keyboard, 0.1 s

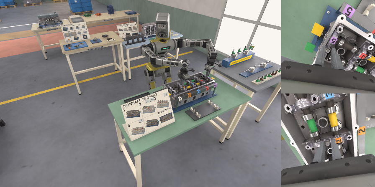R 364 851 1199, 0 100 0, 43 0 -90, 18. L 647 854 1346, 0 100 0, -74 0 -68, 18. Base. Camera 1042, -2 62 78, 100 3 0

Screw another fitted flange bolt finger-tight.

R> w1 q12 L> q12
